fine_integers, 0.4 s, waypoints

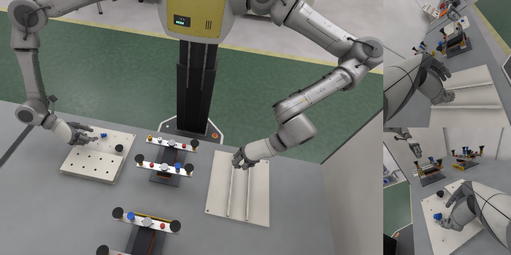R 505 -345 51, -51 50 -70, 70 72 0, 20, tips 14 25 134, 16 77 135, 7 47 80, -11 43 71. L 540 294 134, 0 0 -100, -37 93 0, 40, tips 14 -23 134, 26 -79 135, 7 -79 135, -11 -43 71. Base. Camera 968 138 860, -59 -8 -80, -20 98 5
50477,-34524,5141,-8926,-22108,-3760,2049,1435,2506,13435,1627,7661,13530,677,4689,8028,-1081,4346,7123,54002,29422,13432,-5983,30812,1,3959,1404,-2296,13397,2602,-7873,13544,712,-7877,13513,-1100,-4320,7128,0,0,0

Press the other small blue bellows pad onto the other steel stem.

50364,-34230,4863,-8942,-22120,-3746,2065,1366,2445,13445,1608,7639,13524,667,4768,8053,-1081,4344,7066,53998,29412,13432,-5985,30815,-10,3955,1422,-2304,13400,2602,-7878,13542,712,-7882,13510,-1099,-4320,7138,-4,1,3
